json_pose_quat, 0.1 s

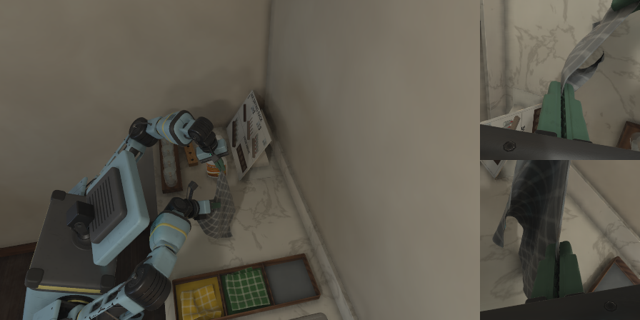R 535 151 279, 70 45 -56, 72 -41 56, 2. L 566 255 379, 33 -2 -95, -95 1 -33, 2. Base. Camera 512 -706 1396, 9 70 -71, 99 -12 1
{"right": {"position": [0.535, 0.151, 0.279], "rotation": [0.038, 0.697, 0.540, 0.469], "gripper": 0.002}, "left": {"position": [0.566, 0.255, 0.379], "rotation": [0.111, -0.693, 0.701, -0.122], "gripper": 0.002}, "base": [0.000, 0.000, 0.000]}

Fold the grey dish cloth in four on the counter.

{"right": {"position": [0.535, 0.150, 0.277], "rotation": [0.039, 0.699, 0.540, 0.467], "gripper": 0.005}, "left": {"position": [0.566, 0.256, 0.380], "rotation": [0.112, -0.695, 0.700, -0.123], "gripper": 0.000}}
